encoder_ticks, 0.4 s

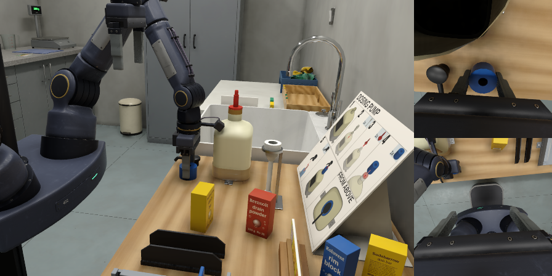R joints -60 20 -8 85 -10 91 53, 307 31 353, 0 0 -100, 0 -100 0, 110. L joints -15 37 -13 114 -23 33 23, 416 177 23, 0 0 -100, 0 -100 0, 50. Torso joints 505. Base. Camera 618 -718 454, -15 93 -34, 98 17 3
1370,2272,1959,3016,1939,3088,2651,110,1880,2471,1899,3342,1791,2427,2314,50,505,0,0,2048

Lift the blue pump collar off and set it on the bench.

1370,2272,1959,3016,1939,3088,2651,110,1879,2470,1898,3345,1790,2423,2315,68,505,0,0,2048
